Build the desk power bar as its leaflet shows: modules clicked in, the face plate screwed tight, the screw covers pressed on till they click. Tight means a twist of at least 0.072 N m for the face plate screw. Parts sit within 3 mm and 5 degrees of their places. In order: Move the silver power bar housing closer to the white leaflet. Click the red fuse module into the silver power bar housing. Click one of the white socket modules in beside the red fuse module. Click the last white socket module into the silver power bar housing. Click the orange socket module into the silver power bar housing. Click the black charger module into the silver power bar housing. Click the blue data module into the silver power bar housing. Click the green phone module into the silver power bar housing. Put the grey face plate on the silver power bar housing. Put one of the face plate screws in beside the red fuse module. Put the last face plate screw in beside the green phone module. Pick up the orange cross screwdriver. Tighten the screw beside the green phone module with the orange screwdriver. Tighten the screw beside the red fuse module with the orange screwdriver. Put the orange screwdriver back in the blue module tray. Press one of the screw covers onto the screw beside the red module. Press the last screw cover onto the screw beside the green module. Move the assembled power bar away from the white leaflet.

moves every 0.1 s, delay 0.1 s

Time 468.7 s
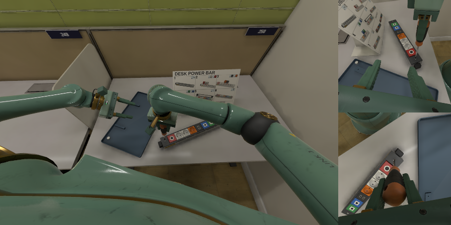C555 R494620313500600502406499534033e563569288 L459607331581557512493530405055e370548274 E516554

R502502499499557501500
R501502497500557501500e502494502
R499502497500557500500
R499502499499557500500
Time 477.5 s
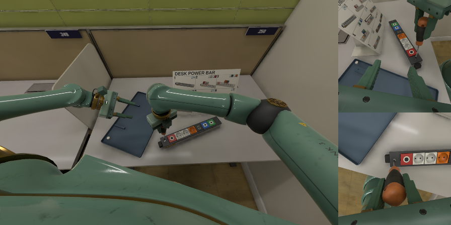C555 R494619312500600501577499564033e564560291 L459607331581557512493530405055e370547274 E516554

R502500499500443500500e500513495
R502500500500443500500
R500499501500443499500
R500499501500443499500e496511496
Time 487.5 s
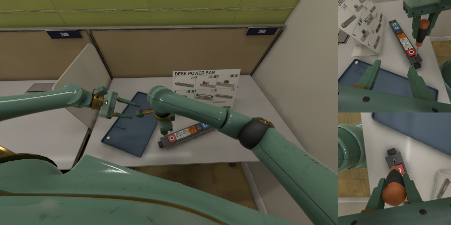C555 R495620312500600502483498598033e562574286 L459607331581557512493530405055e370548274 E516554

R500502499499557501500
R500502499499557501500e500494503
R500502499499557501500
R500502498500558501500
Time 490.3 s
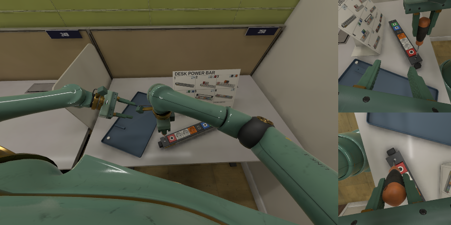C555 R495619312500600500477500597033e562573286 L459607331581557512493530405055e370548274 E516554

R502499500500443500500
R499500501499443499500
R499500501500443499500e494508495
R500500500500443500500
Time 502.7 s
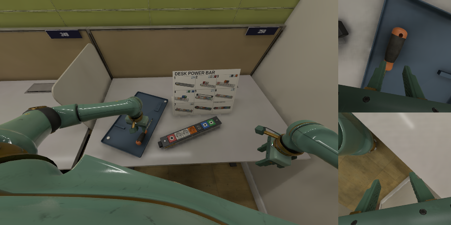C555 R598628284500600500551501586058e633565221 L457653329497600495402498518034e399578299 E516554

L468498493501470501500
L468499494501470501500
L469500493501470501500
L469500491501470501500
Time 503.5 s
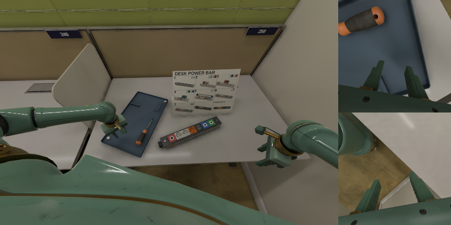C555 R598628284500600500551501586058e633565221 L430652321499600498425498434042e380564286 E516554

L465500495501470500500
L464501499501471500500
L465504503500471500500
L469507506500475500500
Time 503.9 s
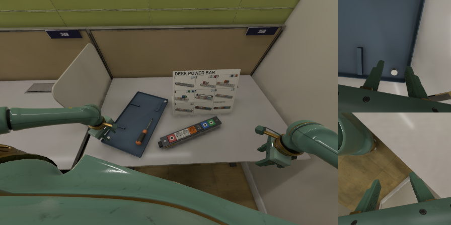C555 R598628284500600500551501586058e633565221 L415652319500600500462500407042e374555280 E516554

L478514505500485500500
L488518502501494500500
L496512500
hold
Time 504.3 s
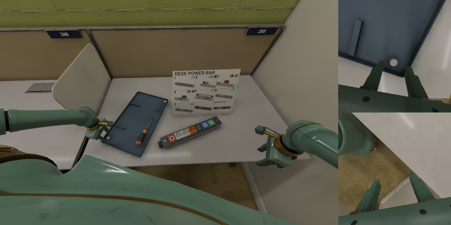C555 R598628284500600499551501586058e633565221 L406659321501600500481500402042e373554279 E516554

hold
hold
hold
L501504501499506500484
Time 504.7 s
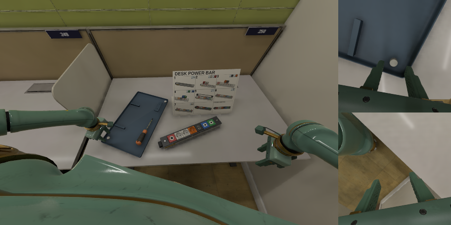C555 R598628284500600500551501586058e633565221 L407659321500600500481500402042e373555279 E516554

L501508501499511500500
L501511501500510501500
L501513500500506501500
L500510500
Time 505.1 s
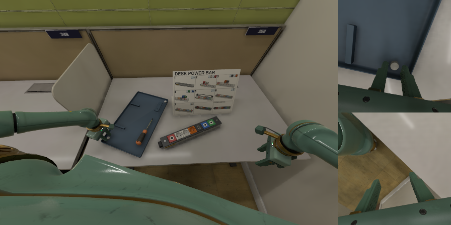C555 R598628284500600500551501586058e633565221 L407663321500600499469499405026e375558280 E516554

L500506500
L500505500
L500505500
hold
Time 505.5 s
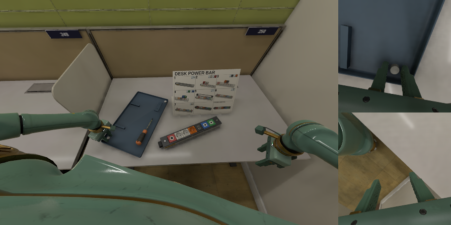C555 R598628284500600500551501586058e633565221 L407666321500600499468499405026e376561280 E516554

hold
L500500500500500500474
hold
hold
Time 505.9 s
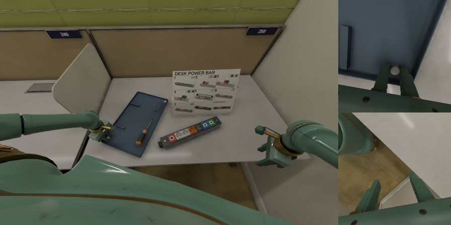C555 R598628284500600500551501586058e633565221 L407666322500600499468499405017e376562280 E516554

hold
hold
hold
L500487500
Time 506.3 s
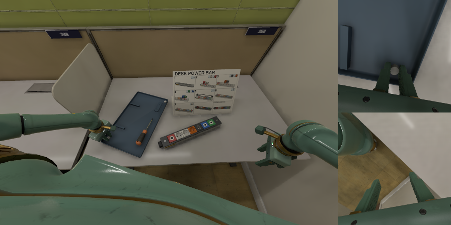C555 R598628284500600500551501586058e633565221 L407666322500600499468499405017e376562280 E516554

L502473500
L509464499
L520464497500499499500
L534476496500498499500
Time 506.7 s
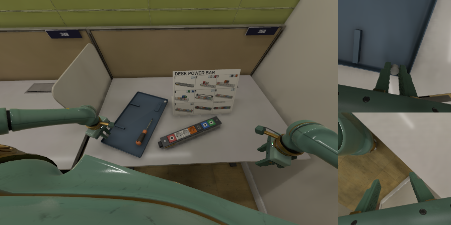C555 R598628284500600500551501586058e633565221 L410655321500600500468500405017e374555280 E516554

L547490495500497500500
L553497494499496500500
L553498494500496500500
L553499493500497500500
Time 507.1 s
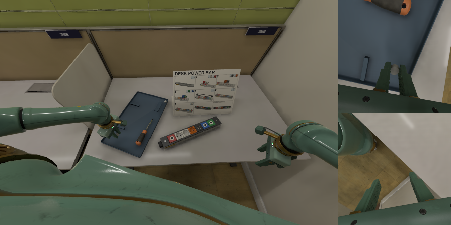C555 R598628284500600499551501586058e633565221 L430650319500600500473500404017e376560282 E516554

L553499493500497500500
L553498493500497500500
L553498494500497500500
L553498493500496500500
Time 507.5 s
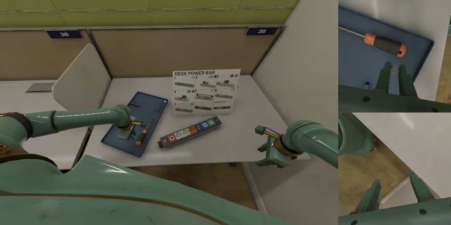C555 R598628284500600499551501586058e633565221 L453650317500600500477500403017e387573289 E516554

L553498493500496499500
L552498493500497499500
L552498494500497500500
L551499494500496500500
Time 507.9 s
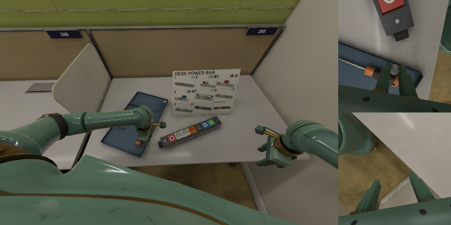C555 R598628284500600499551501586058e633565221 L476649314500600500483500401017e404584297 E516554

L549500494501496500500
L536507495
L521513497
L509510498500500499500
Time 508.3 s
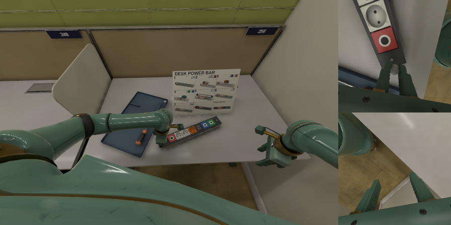C555 R598628284500600499551501586058e632565221 L494651312499600500487500401017e422591301 E516554

hold
L500500500
hold
hold
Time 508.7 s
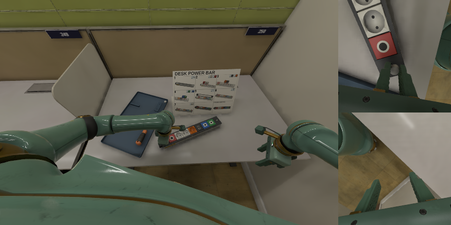C555 R598628284500600500551501586058e633565221 L495653312500600500487500401017e424593300 E516554

L499501502
L498502504
L498503504
L498503504
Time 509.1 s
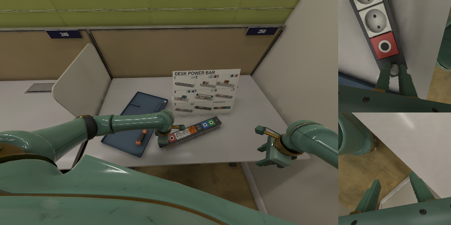C555 R598628284500600500551501586058e633565221 L495654313500600500487500401017e424592300 E516554

L498503504
L499503502
L500503500
L500503499
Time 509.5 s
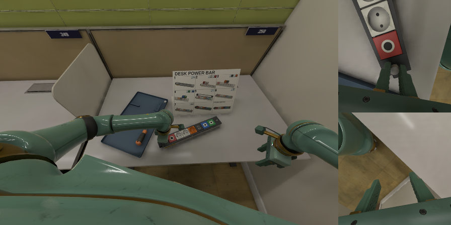C555 R598628284500600499551501586058e633565221 L494655314500600500487500401017e424593300 E516554

L500503500
L500502500
L500502499
L500502499
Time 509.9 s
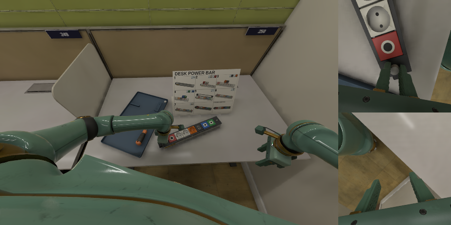C555 R598628284500600500551501586058e633565221 L494656314500600500487500401017e424593300 E516554

L500503499
L500504499
L500500500
hold
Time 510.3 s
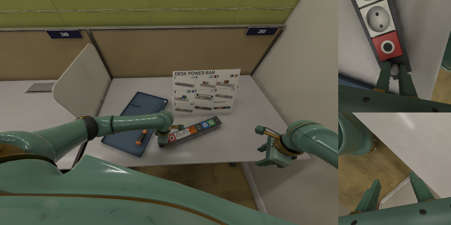C555 R598628284500600500551501586058e633565221 L495656315500600500487500401017e424593300 E516554

hold
hold
hold
hold
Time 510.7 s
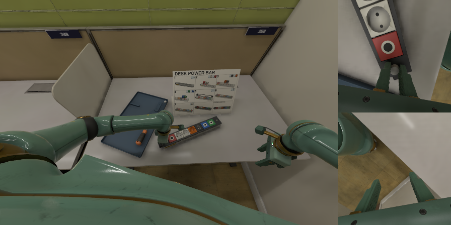C555 R598628284500600500551501586058e633565221 L495656315500600500487500401017e424593300 E516554

L500499499
L500498499
hold
hold
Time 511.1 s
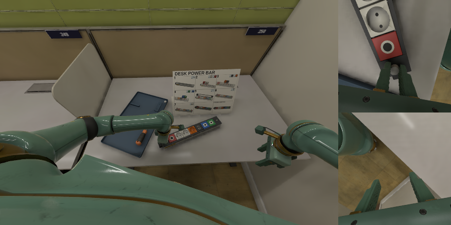C555 R598628284500600500551501586058e633565221 L495656314500600500487500401017e424593300 E516554

hold
L500501500
L500502500
L500503499
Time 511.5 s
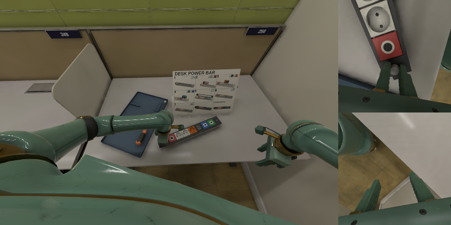C555 R598628284500600500551501586058e633565221 L495656314500600500487500401017e424593300 E516554

L500503499
L500504499
L500500500
hold
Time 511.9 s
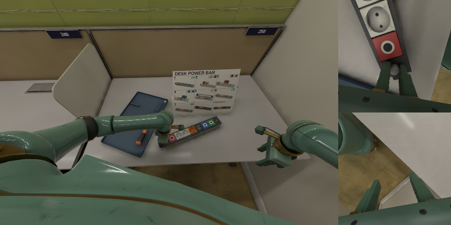C555 R598628284500600500551501586058e633565221 L495656315500600500487500401017e424593300 E516554

hold
hold
hold
hold
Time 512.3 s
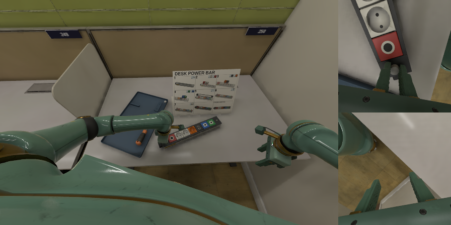C555 R598628284500600500551501586058e633565221 L495656315500600500487500401017e424593300 E516554

L500499499
L500498499
hold
hold
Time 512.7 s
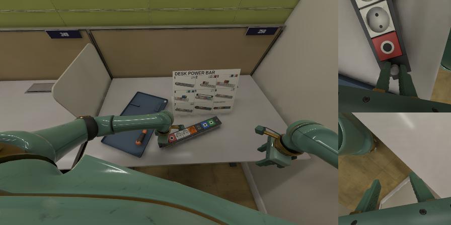C555 R598628284500600500551501586058e633565221 L495656314500600500487500401017e424593300 E516554

hold
L499501500
L499502500
L500503499
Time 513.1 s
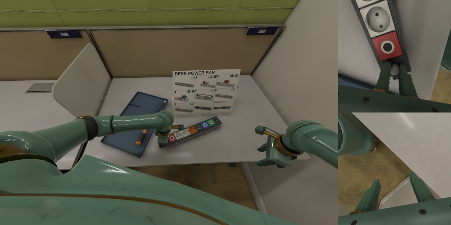C555 R598628284500600500551501586058e633565221 L494656314500600500487500401017e424593300 E516554

L500503499
L500500500
hold
hold
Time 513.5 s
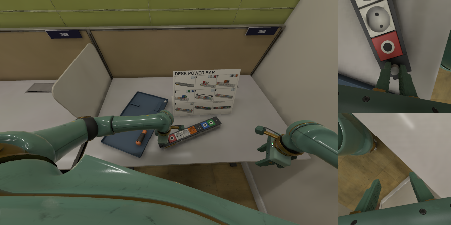C555 R598628284500600499551501586058e633565221 L494656314500600500487500401017e424593300 E516554

hold
hold
hold
hold
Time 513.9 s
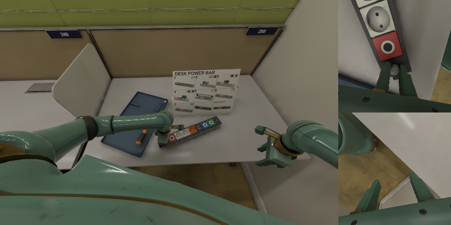C555 R598628284500600500551501586058e633565221 L494656314500600500487500401017e424593300 E516554

L500499499
L500498499
hold
hold
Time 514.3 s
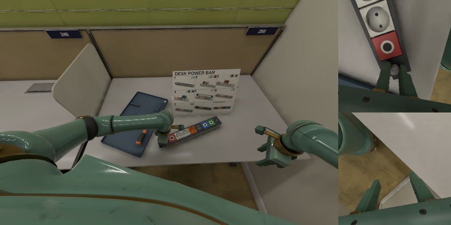C555 R598628284500600500551501586058e633565221 L495656314500600500487500401017e424593300 E516554

L500500500
L500501500
L500502499
L500503499
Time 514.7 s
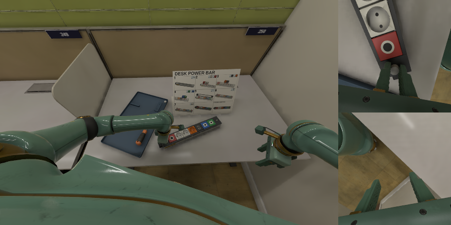C555 R598628284500600500551501586058e633565221 L495656314500600500487500401017e424593300 E516554

L500503499
L500500500
hold
hold
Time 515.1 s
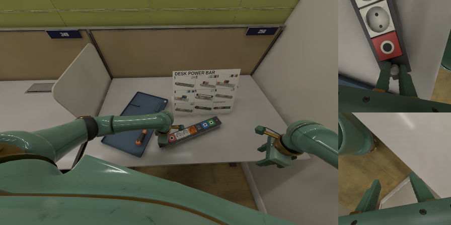C555 R598628284500600499551501586058e633565221 L495656314500600500487500401017e424593300 E516554

hold
hold
hold
hold
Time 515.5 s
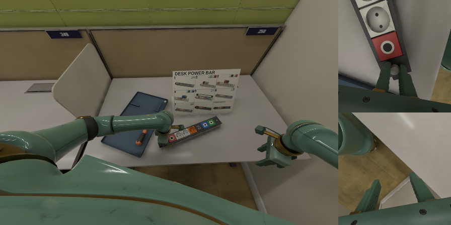C555 R598628284500600500551501586058e633565221 L495656314500600500487500401017e424593300 E516554

L500499499
L500498499
hold
hold
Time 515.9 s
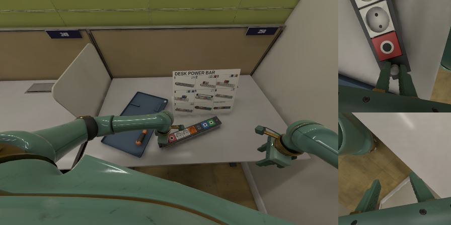C555 R598628284500600500551501586058e633565221 L495656314500600500487500401017e424593300 E516554

L500500500
L500502500
L500503500
L500503500
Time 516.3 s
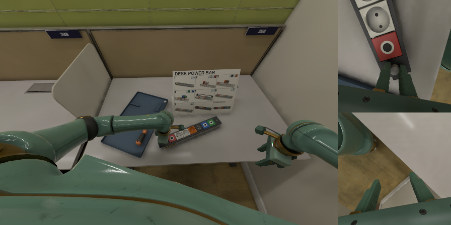C555 R598628284500600500551501586058e633565221 L495657314500600500487500401017e424593300 E516554

L500502500
L500502500
L500503500
L500504500
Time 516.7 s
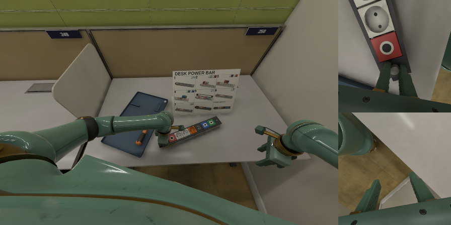C555 R598628284500600500551501586058e633565221 L495657314500600500487500401017e425593300 E516554

L500500500
hold
hold
hold
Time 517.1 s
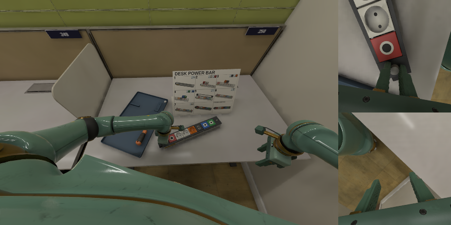C555 R598628284500600499551501586058e633565221 L495657314500600500487500401017e425593299 E516554

hold
hold
L500500500500500500514
L500500500500499500511
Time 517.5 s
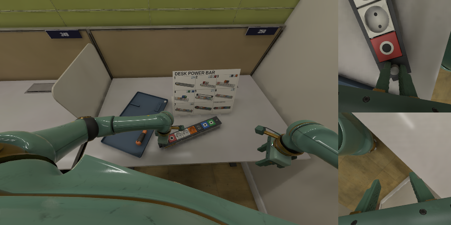C555 R598628284500600500551501586058e633565221 L495657314500600500487500401018e425593300 E516554

hold
hold
L500496500
L500484500
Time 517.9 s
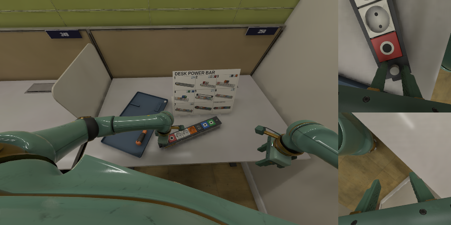C555 R598628284500600500551501586058e633565221 L495657314500600500488500401028e425593300 E516554

L495475500500498500472
L481475500500492500500
L466481499500484500500
L456491498500478500500
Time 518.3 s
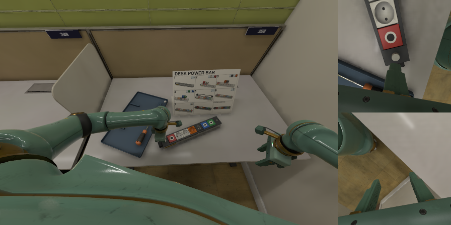C555 R598628284499600500551501586058e632565221 L489648314500600501496501400000e420590302 E516554

L450499498499475500500
L447502498499475500500
L447502499500475501500
L448502499500474501500
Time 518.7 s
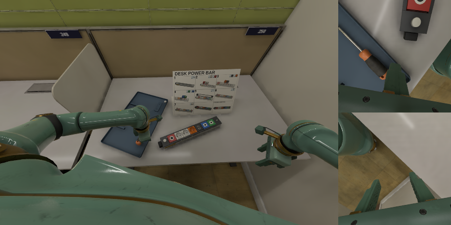C555 R598628284499600500551501586058e633565221 L468647313501600501532500405000e401583295 E516554

L448502498499474500500
L448501498499475500500
L448501499500475500500
L448502499500474500500
